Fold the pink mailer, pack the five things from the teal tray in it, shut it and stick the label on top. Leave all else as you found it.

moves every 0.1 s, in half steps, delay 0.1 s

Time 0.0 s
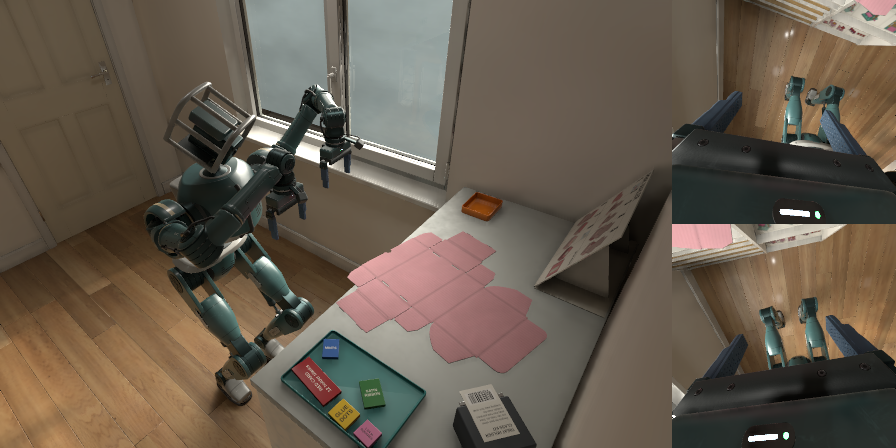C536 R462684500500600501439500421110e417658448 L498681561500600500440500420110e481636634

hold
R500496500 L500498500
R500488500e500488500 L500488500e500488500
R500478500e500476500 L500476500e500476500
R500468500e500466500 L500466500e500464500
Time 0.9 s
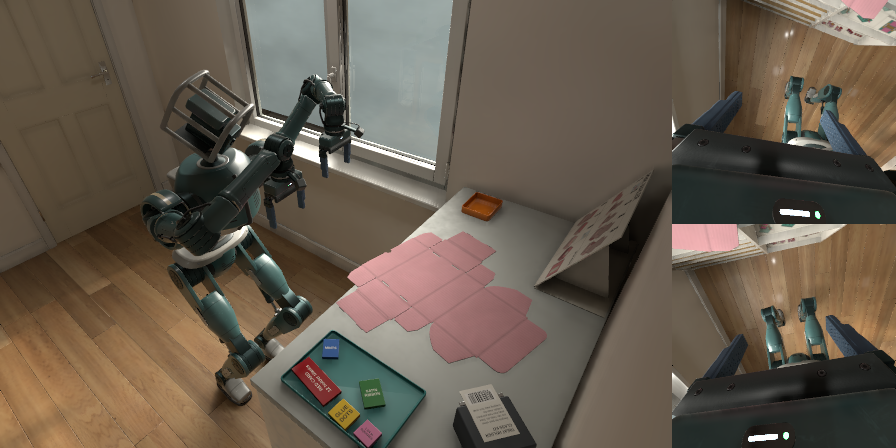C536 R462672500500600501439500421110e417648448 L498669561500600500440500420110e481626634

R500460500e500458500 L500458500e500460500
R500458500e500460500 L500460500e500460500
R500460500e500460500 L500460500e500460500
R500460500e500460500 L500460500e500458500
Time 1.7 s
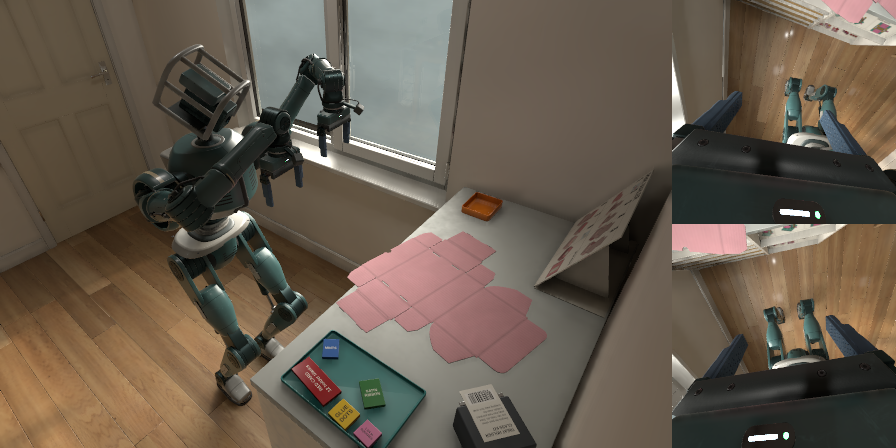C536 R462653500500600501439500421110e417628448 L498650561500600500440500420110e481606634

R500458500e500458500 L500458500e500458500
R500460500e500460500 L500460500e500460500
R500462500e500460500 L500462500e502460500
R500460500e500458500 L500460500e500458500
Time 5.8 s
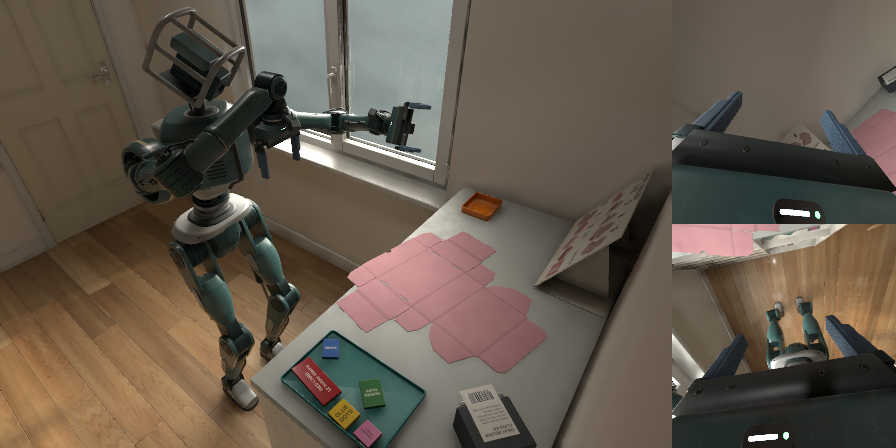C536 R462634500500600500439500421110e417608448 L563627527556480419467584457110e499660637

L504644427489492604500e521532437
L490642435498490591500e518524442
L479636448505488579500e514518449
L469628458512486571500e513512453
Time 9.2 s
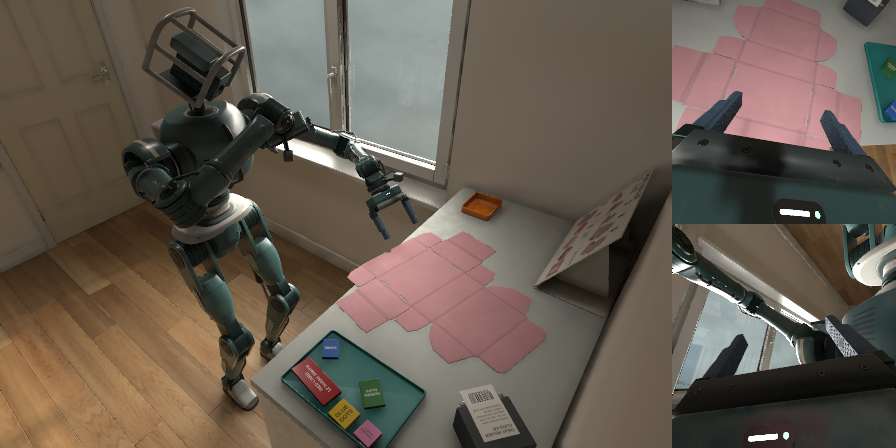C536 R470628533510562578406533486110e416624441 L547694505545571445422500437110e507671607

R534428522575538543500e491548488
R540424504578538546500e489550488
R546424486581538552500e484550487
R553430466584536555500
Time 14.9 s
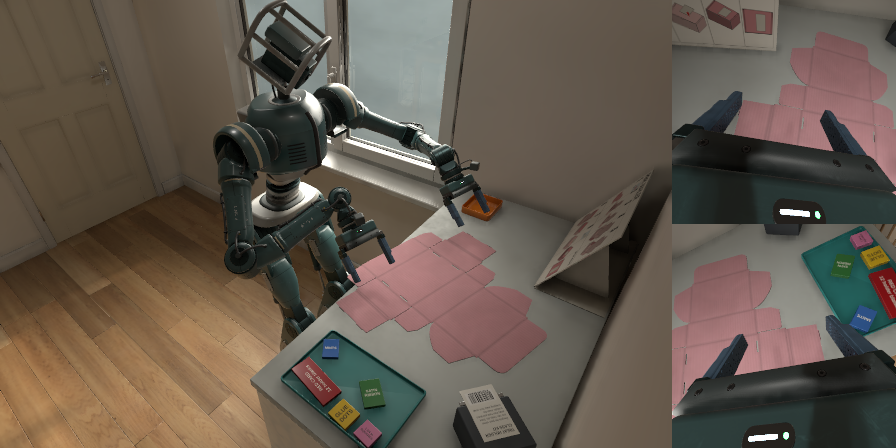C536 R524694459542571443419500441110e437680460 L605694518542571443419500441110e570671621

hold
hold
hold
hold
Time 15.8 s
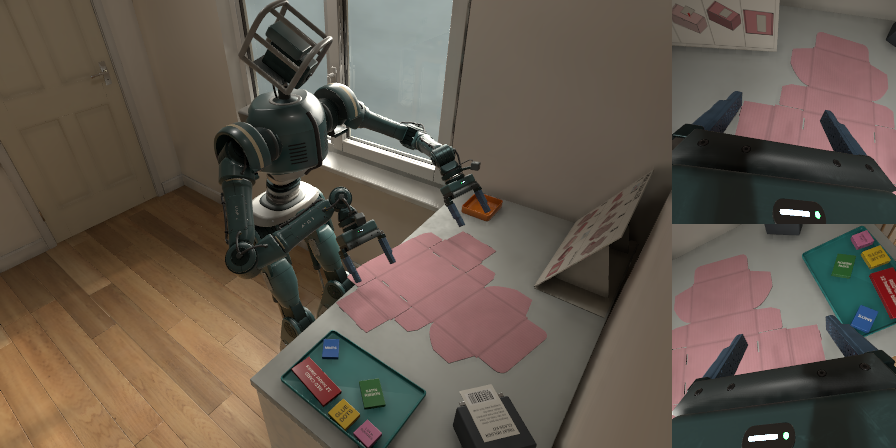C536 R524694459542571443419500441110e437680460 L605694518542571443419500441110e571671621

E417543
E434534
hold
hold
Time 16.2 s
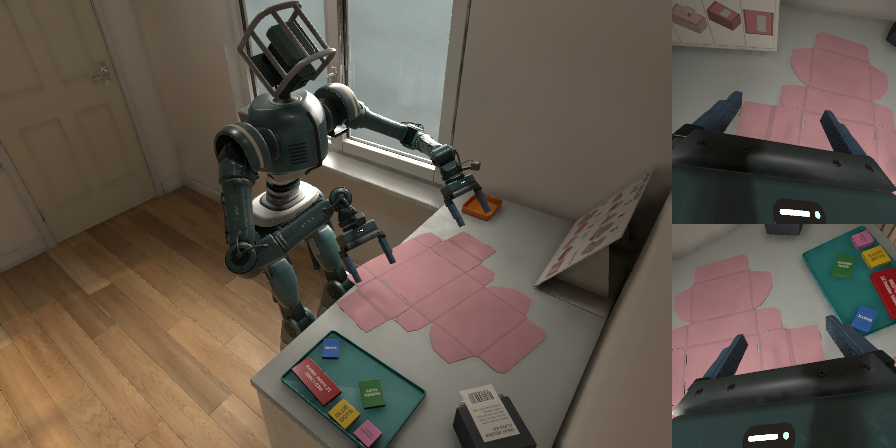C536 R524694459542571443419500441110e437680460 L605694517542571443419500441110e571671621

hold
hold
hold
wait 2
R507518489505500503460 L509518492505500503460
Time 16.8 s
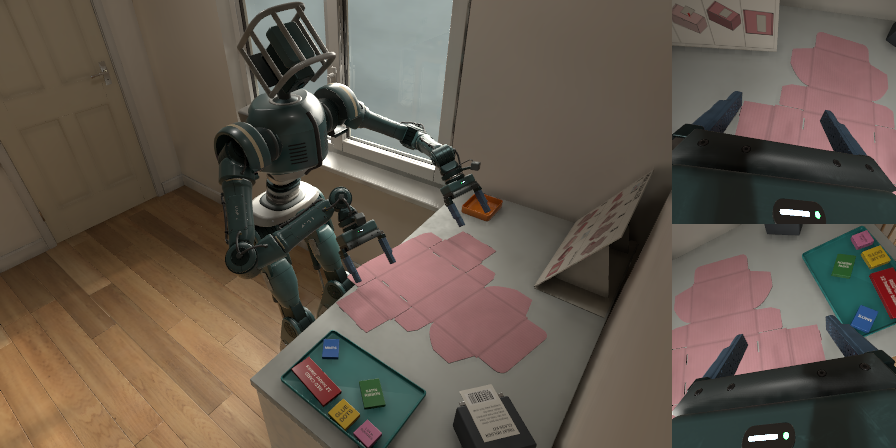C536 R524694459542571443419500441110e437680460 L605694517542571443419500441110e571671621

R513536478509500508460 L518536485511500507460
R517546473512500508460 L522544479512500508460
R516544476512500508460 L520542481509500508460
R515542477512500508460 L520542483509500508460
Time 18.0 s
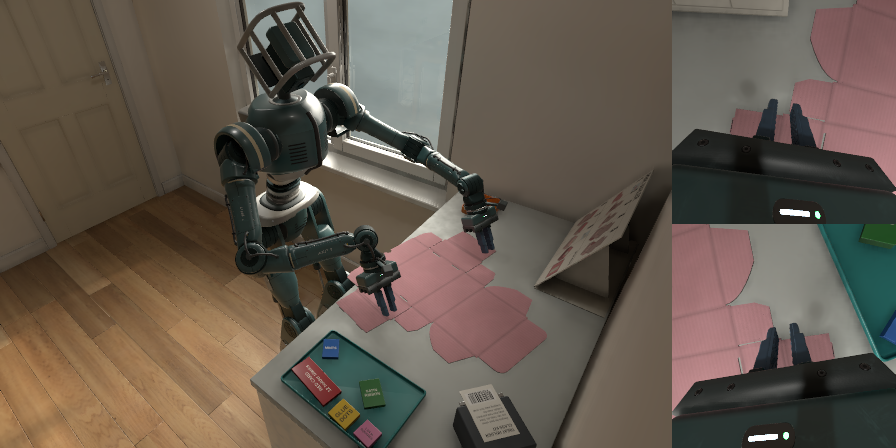C536 R533720445527588462419500442013e443683463 L617720507528588462419500442015e569672597

R505532493507500505500 L505534496508500506500
R502528499e503500500 L502528499
R500528500501498502500 L502526499
R499528498 L500528500
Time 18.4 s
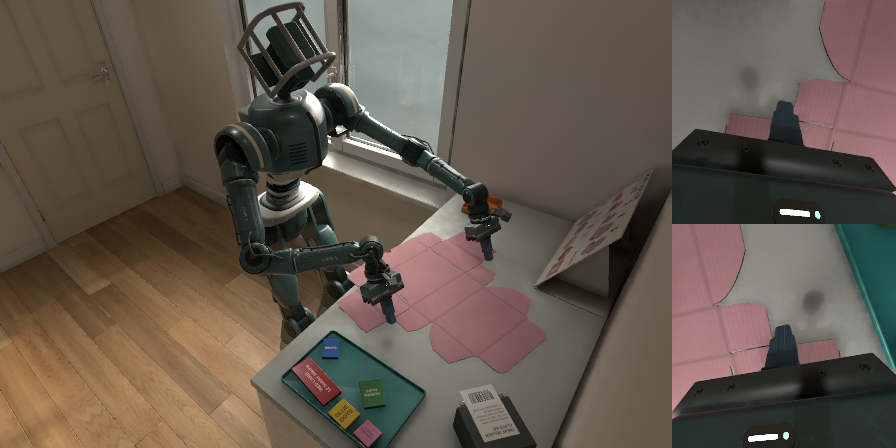C536 R534727443525591465419500442000e445683464 L617727506524591466419500442000e567672590

R500526500 L501526502
R498516501 L500516500
hold
hold
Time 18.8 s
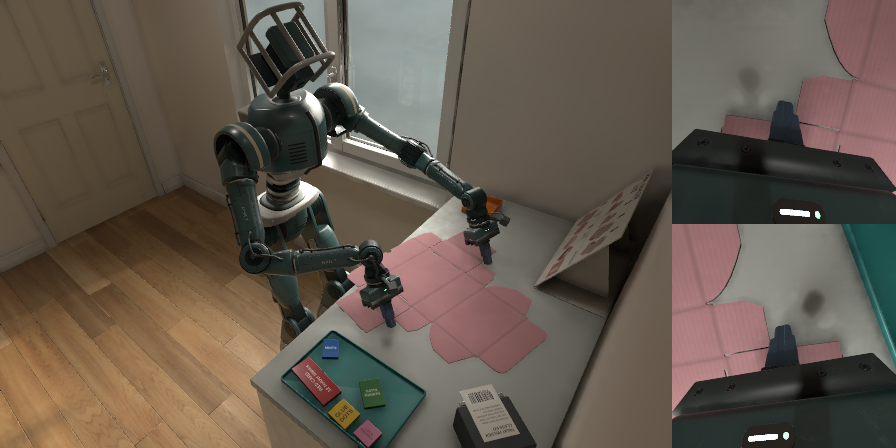C536 R534730443525590465419500441000e445684465 L618731506525590465419500442000e566674589

R502508512 L493504501
R501504523 L482502507
R497504531503496500500 L464502522500496500500
R487504532503490500500 L451502538501490502500e506516560
R481504524503488500500 L448504546501488502500e504514564
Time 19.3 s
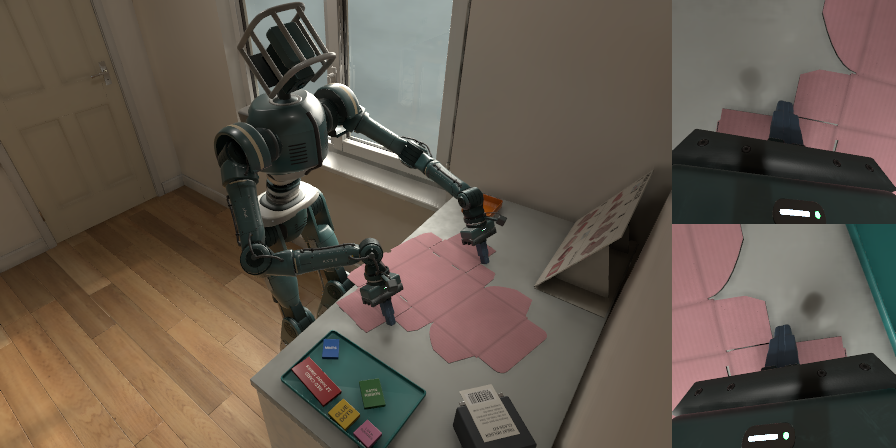C536 R534730446525590465419499441000e445685465 L614731508526590465419500441000e567675594

R480504517504488502500 L452504543501488502500
R482504513504488502500 L452504543500488503500
R480504514501486502500 L451504544500488503500
R482504515501486502500 L451506544500488503500
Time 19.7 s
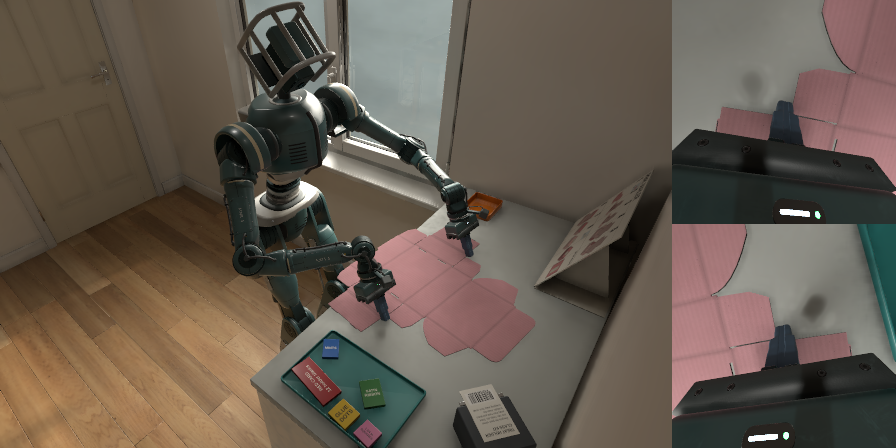C536 R530730449528590468425500434000e439685464 L604730517529590468425501433000e567678606

R482504515501488502500 L451506541501490502500
R483504514503488500500 L449506542503490503500
R482504515500488500500 L450506539501488504500
R485504513500490500500 L459506532500490503500
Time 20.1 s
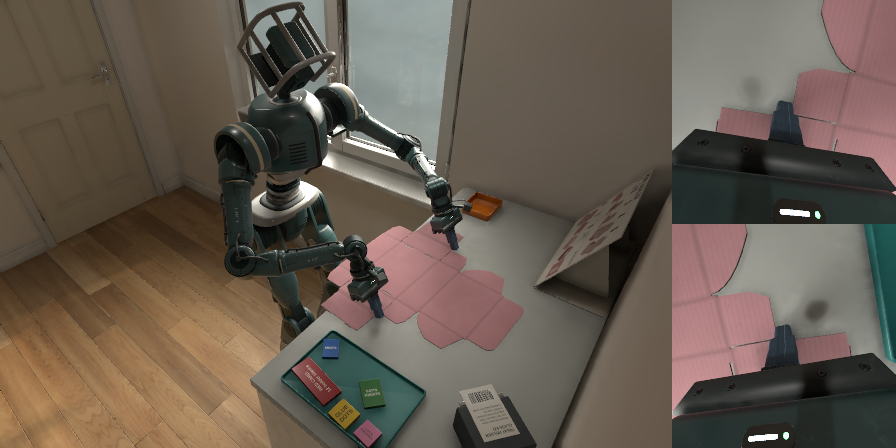C536 R526730452531591471432500427000e434685463 L594730527532590471431500427000e565681617

R489504512501494502500 L468504524501494502500
L482504513
hold
hold
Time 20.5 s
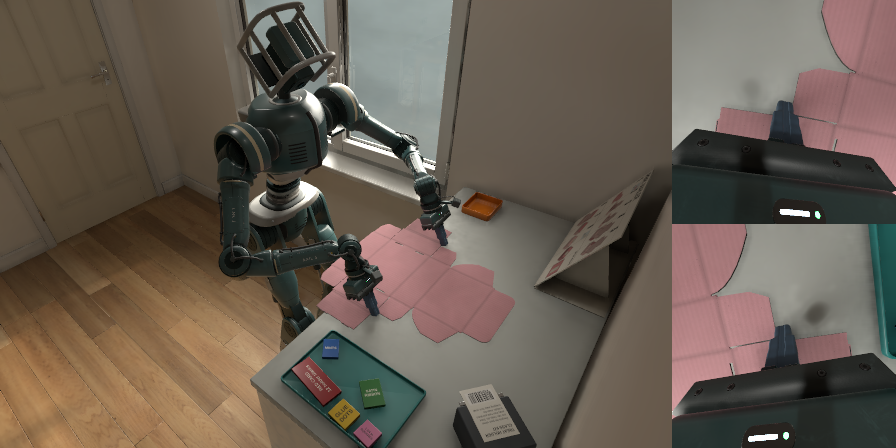C536 R523730454532590472435500424000e431684462 L588730532533590472435501424000e564682622

R504474489 L507484496
R505450478504502499500 L508464491500500503540e514482491
R505454475517516499500 L472462485499500498540
R502482483534530500500 L422480484497500497540
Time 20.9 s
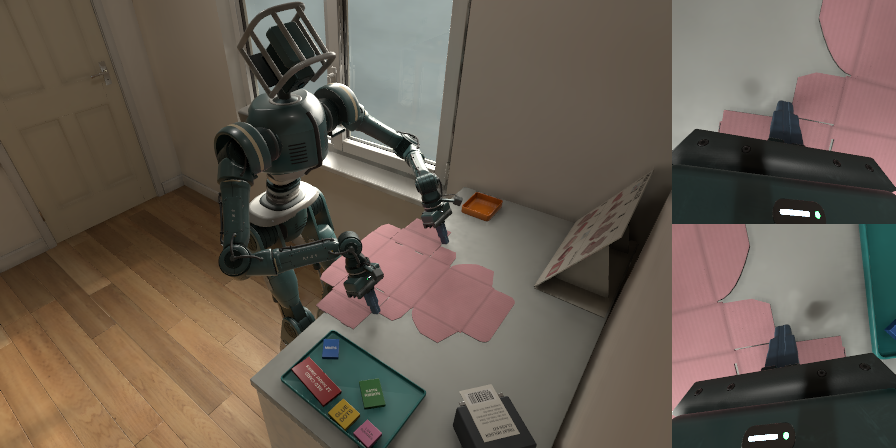C536 R524724451532591474434502425000e433682461 L589726531532591472435500424005e565680620

R504492486544538500500 L396488485497500497540
R505494488547540500500 L392490486497500497540
R505494488544540500500 L393490485497500497540
R505496488544540500500 L393490485499500498540
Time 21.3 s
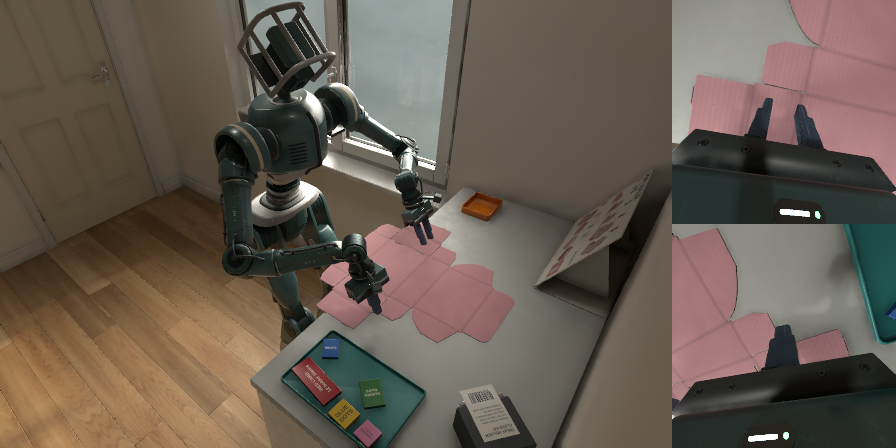C536 R525722449528596493418520446000e436682461 L570723528534589471435500424036e563684617

R507496489544540500500 L394494482499500498540e477528451
R508498488546540498500 L394500479497500497536
R511500488544540500500 L397510477497500497500
R511502488544540500500 L400520474497502497500
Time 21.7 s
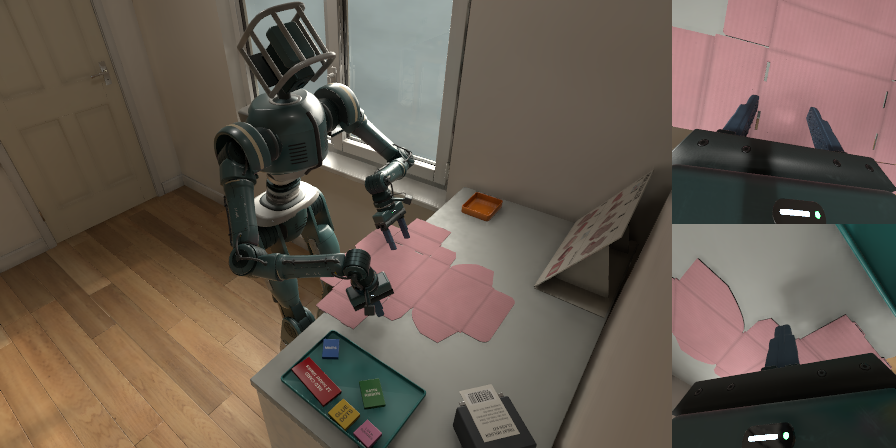C536 R526721446531594517407533482000e440683462 L547722524536588469435500424072e557691608

R512502490543540498500 L413526474
R512504490544540500500 L431528477499500498500
R515508493544538500500 L462528485
R515508493544540500500 L488528495
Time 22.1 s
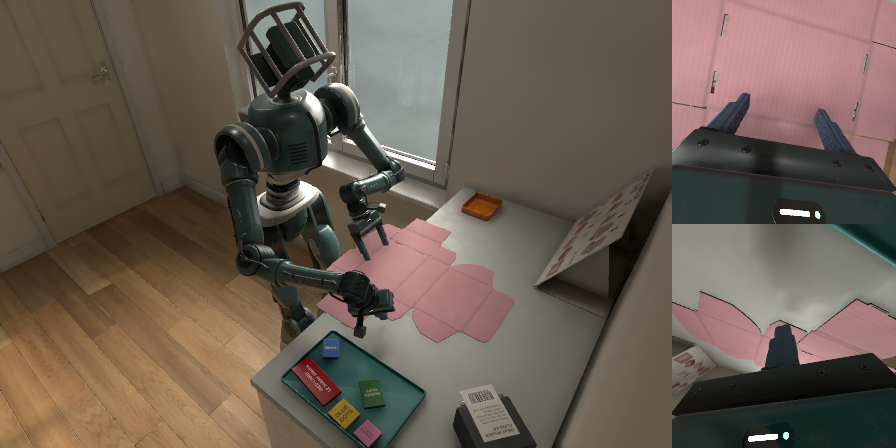C536 R529721444539584537408533521000e444683464 L529727519538587468435500424090e548698597

R516510494543540498500 L502524499e502500506
R516512494544540500500 L504520499
R515514496544540500500 L504518499
R515512496541538499500 L504516499
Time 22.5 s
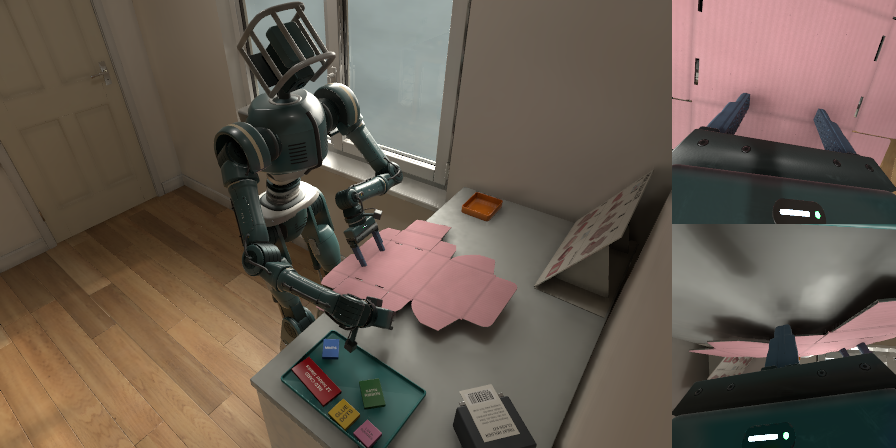C536 R532724442554567550422518560000e448686467 L527732518538587468435500424090e546699597

R514512498538534499500
R515508503533526499500
R527506527523508494500 L500502500
R542504556515492490500
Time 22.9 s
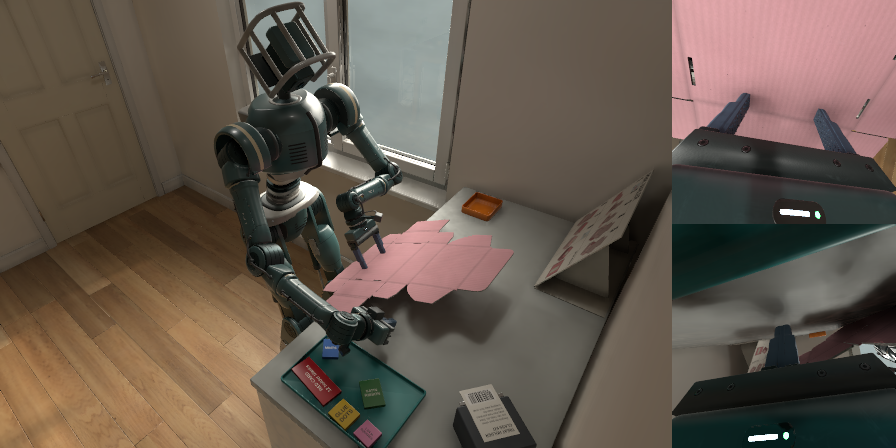C536 R535726442566554553437502577000e449688469 L527733518538587468435500424090e546699598

R549502571513482487500
R548504570511480488500
R540502558509484489500
R531502547506490492500 L500500500
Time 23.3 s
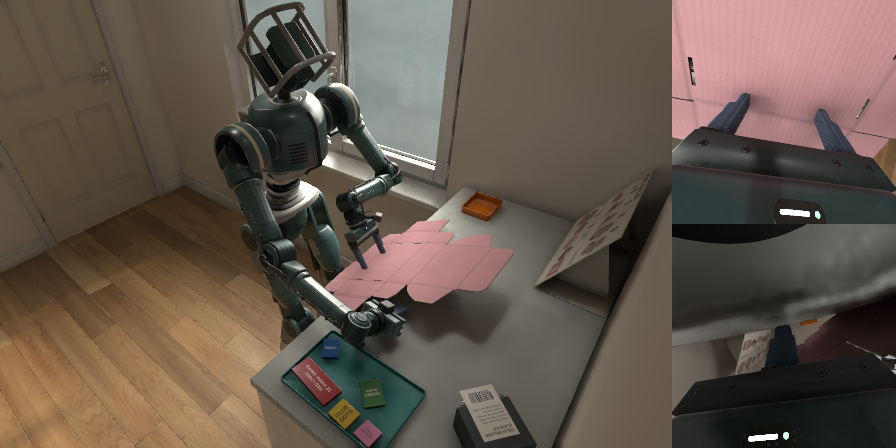C536 R545727455564542564429499571000e458687473 L527733518538587468435500424090e546699598

R516500526 L500486500
R506500508500498497500 L502470499
L514460486495500494500
R500500500500500500500 L531462472490500488500
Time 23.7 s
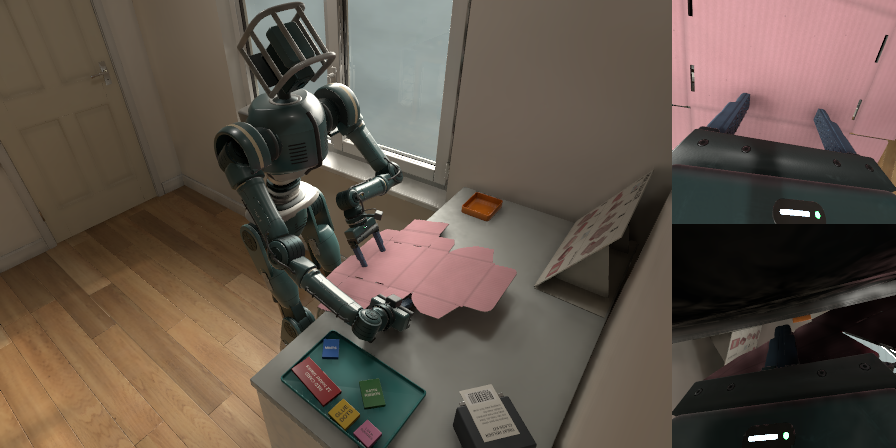C536 R549727462562538568426500567000e463686475 L528729518538586467435500424090e547698596

L543472461487500485500
L548484460487500485500e521482491
L546496459487502487500
L546506462487500487500
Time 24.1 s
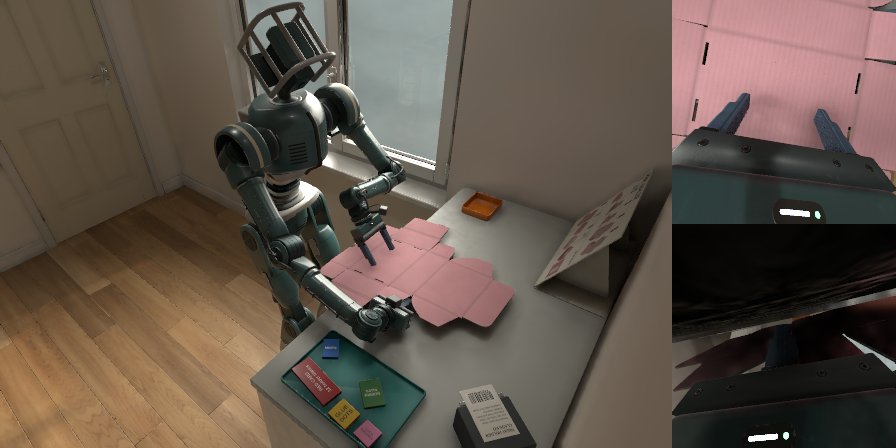C536 R549727462562538568426500567000e463686475 L536725511546580461435500424090e550695594

L529520476492500491500
L509534492
L500536500
L498534501
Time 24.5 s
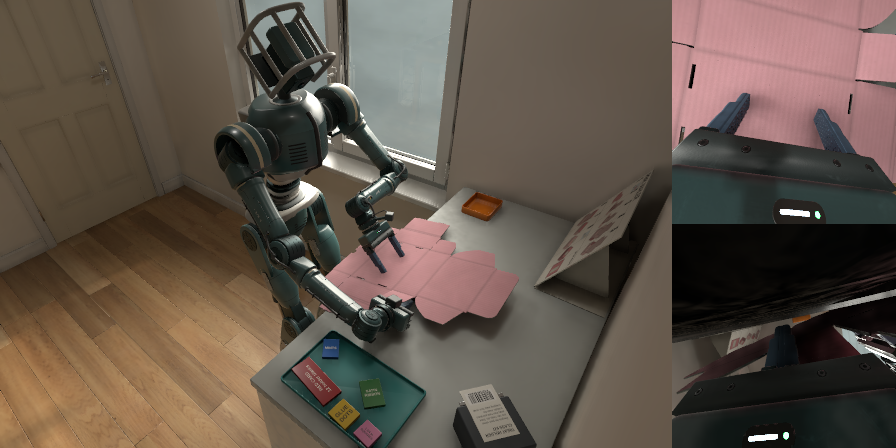C536 R549727462562538568426500567000e463686475 L542728505551574456435500424090e550695594

L498532504
L498530504
hold
hold
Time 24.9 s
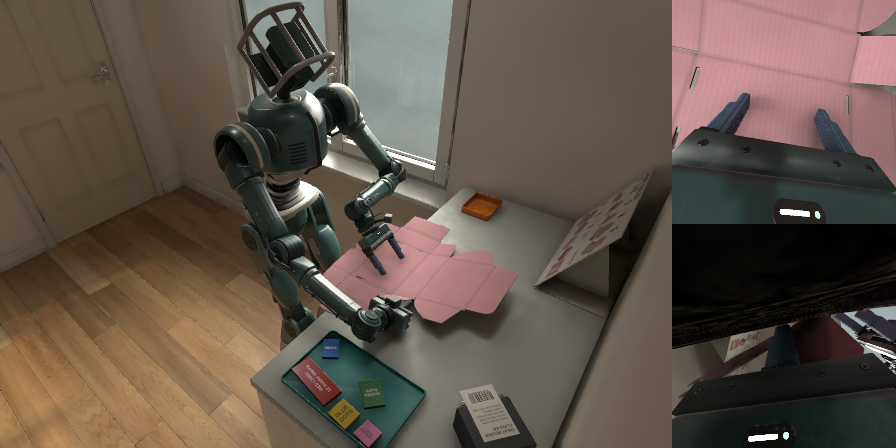C536 R548728462562539568426500567000e462687475 L542729505553572455435501424090e550695595

R505484509502496499500
R505472522503492500500
R497466531e474518503
R488466536504498499500e454534507
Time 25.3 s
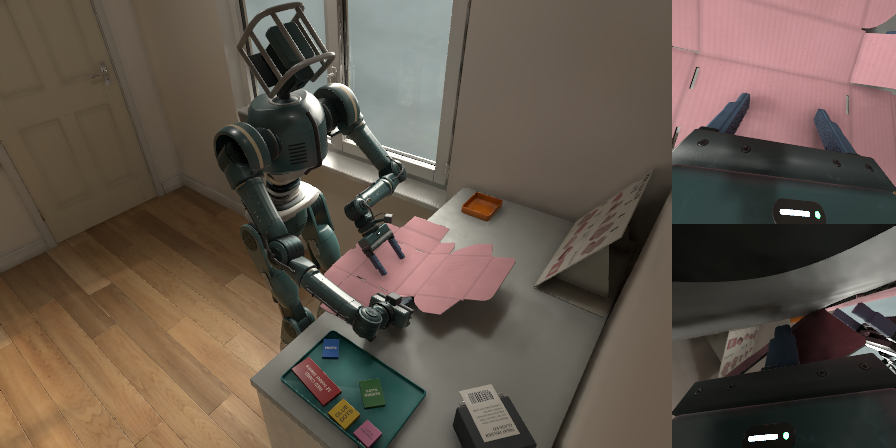C536 R548725463561539569424501566000e462687475 L542729505553572456436501423090e550695595

R481468542503496497500
R480472548503492500500
R477478550
R472486544503496500500
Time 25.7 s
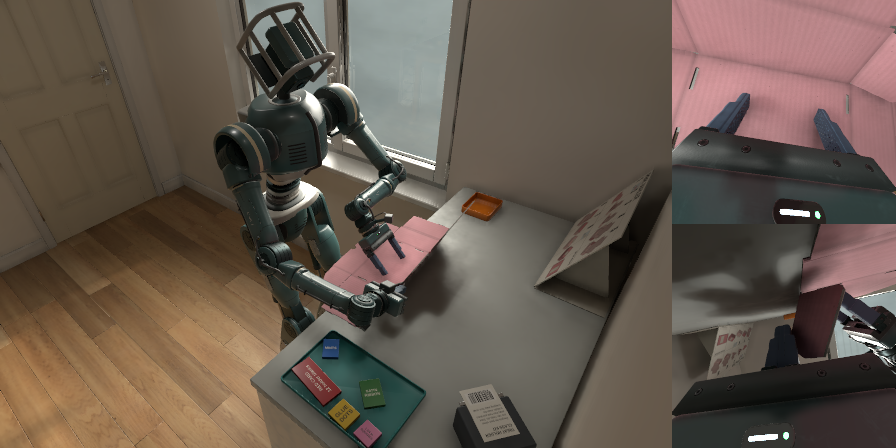C536 R544718469559538571423501564000e453693476 L543729505554572456436501423090e550696595

R466496531
R469500526
R472506526
R472510526
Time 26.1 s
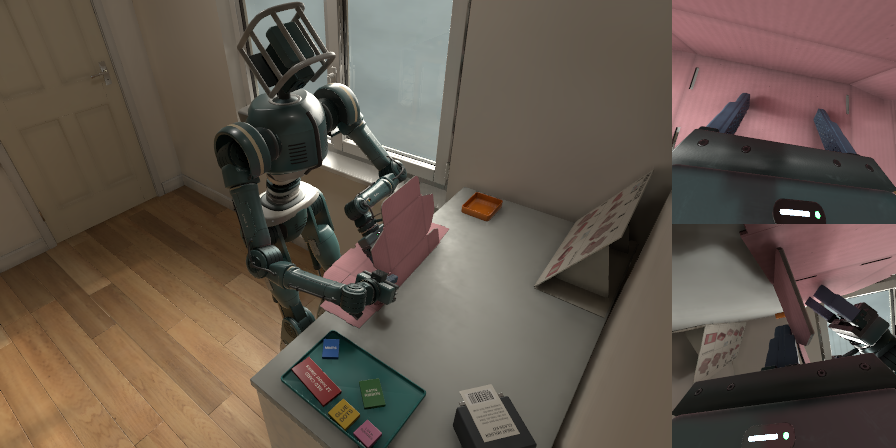C536 R539715476559538571422501563000e444698479 L542729506553572455435500424090e550696595

R474514525
R477516522
R483516517
R497508503
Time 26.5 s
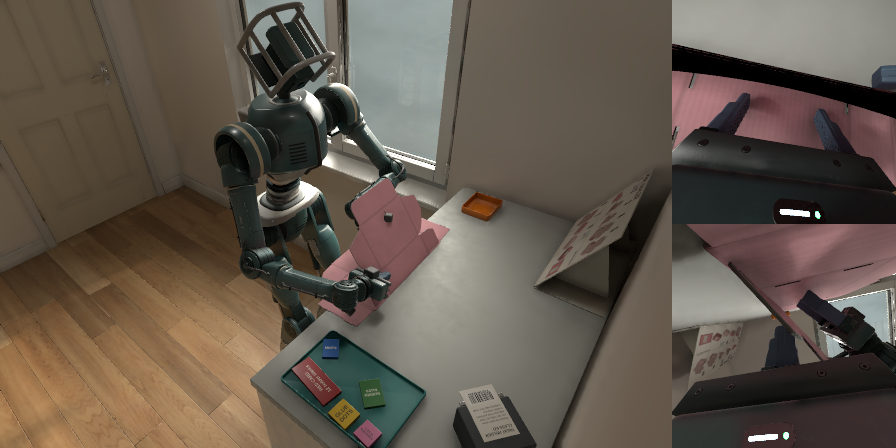C536 R534716480559537572422501563000e439701481 L542729506552572455435500424090e550696595

R515502487
R531500472
R539506459500504503500
R538516455497508503500
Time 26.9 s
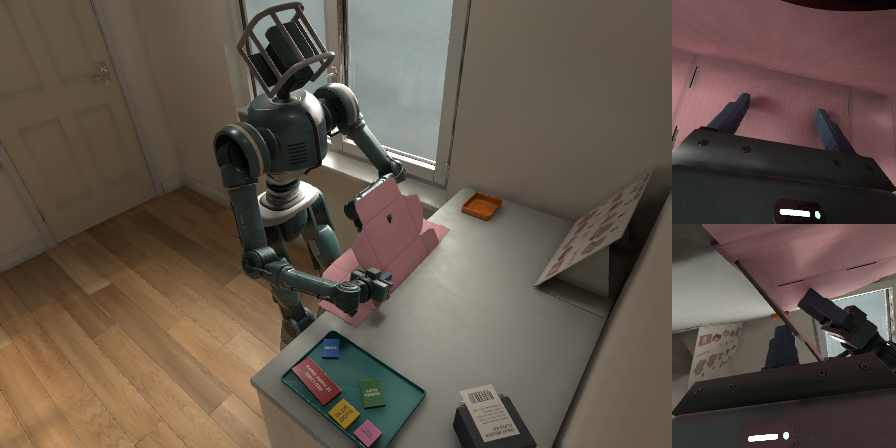C536 R536716478558537573422500562000e443699480 L542729506553572455435501424090e550696595

R526528444494514505500
R510534434492518506500
R486532423494518508500
R468520428495516507500
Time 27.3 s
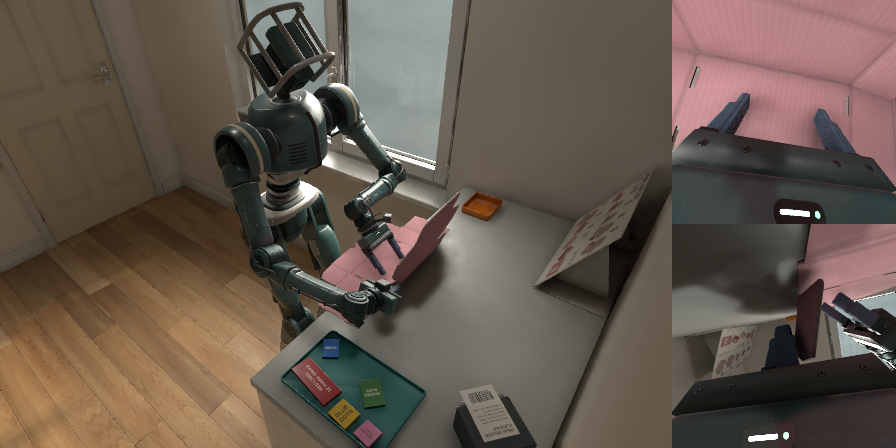C536 R542721467563541566428500569000e448695477 L542729506552573455435501424090e550696595

R458496465495514507500
R461476512495514507500
R470468536495516507500
R481472542495514507500
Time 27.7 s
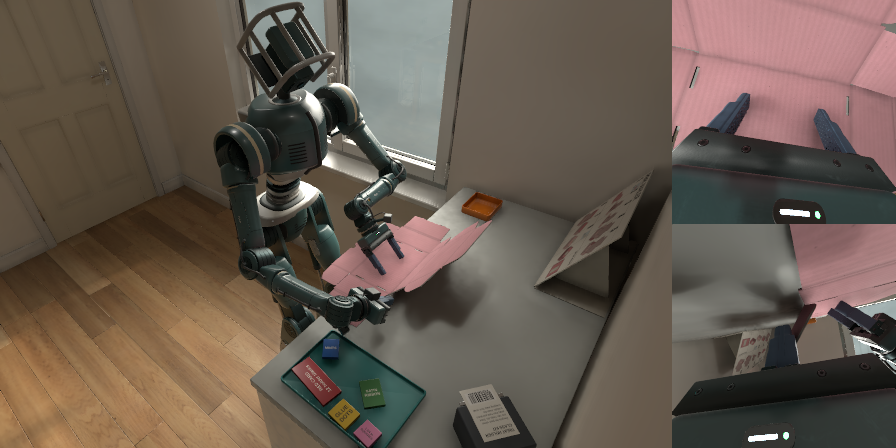C536 R534720459568547557436500577000e439697476 L542729506552573455435501424090e550696595

R493476545497508503500
R504478549
R515486550
R524492548
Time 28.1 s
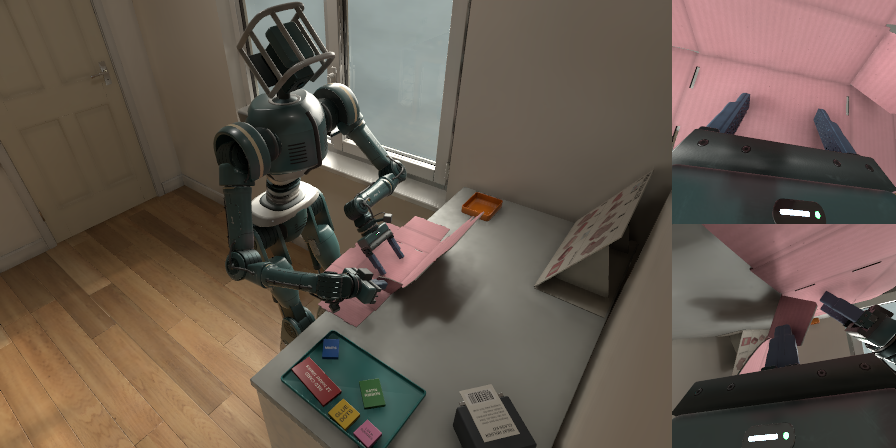C536 R531714469570550550441500581000e430701480 L542729506552573455435501424090e550696595

R531500540
R530504530
R521506516
R508504504
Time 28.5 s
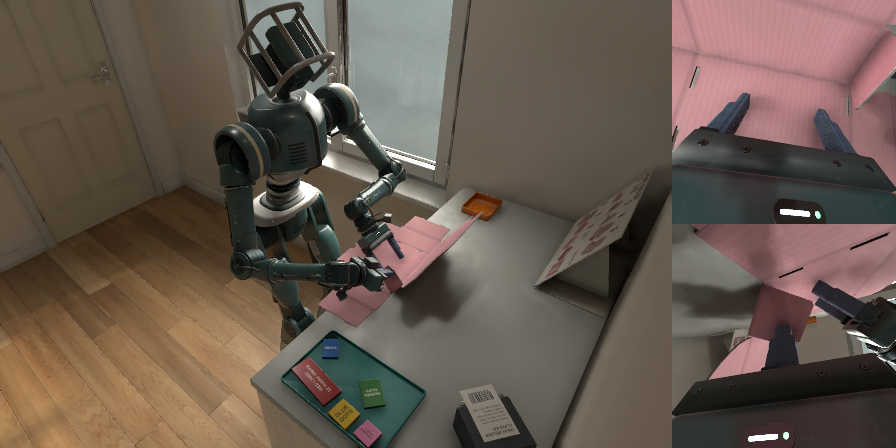C536 R537713478570550551441500581000e433703483 L542729506552573455435501424090e550696595

hold
hold
hold
hold
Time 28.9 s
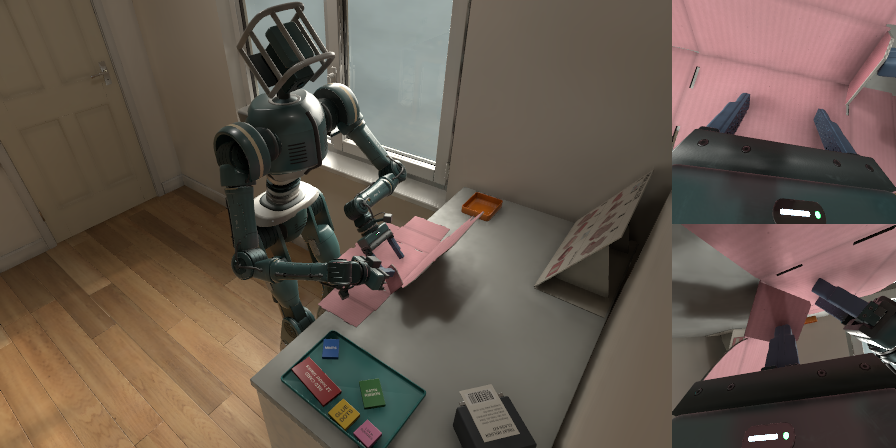C536 R537713479570550551441500581000e433703483 L542729506552573455435501424090e550696595

R505506496
hold
hold
hold
R485498482
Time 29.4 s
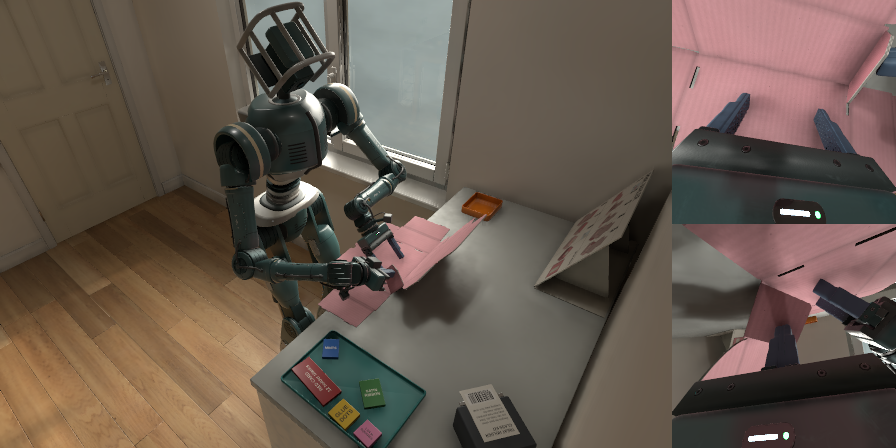C536 R538714479570550551441500581000e433703483 L542729506552573455435501424090e550696595

R463494465 L501528502504500507500
R436500457492498496500 L506530508514498520500
R416508466483494496500 L510532515526496531500e509490495
R409514488479494494500 L510532518529494535500e509488489
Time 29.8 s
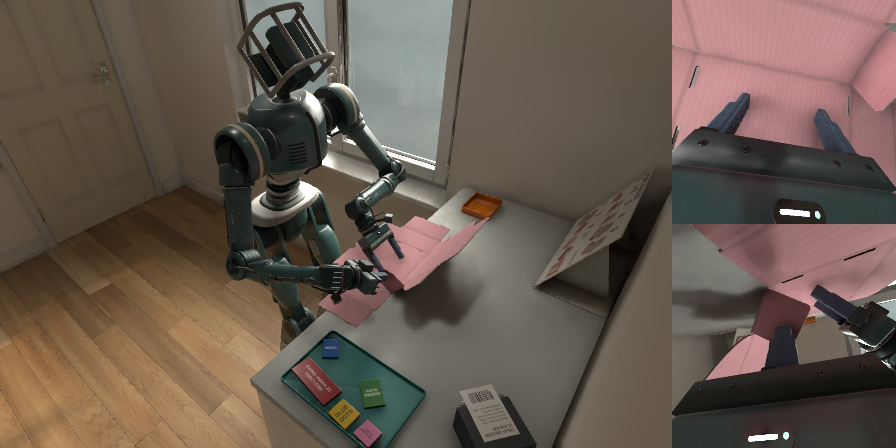C536 R530713473570550550441503580000e427702481 L542729506549576458435500424090e550695594

R411520512479494494500 L508532516531496537500
R424528543481494493500 L509534514533496540500
R439530564481494493500 L507534512533496540500
R446532579479494494500 L507534512533496540500
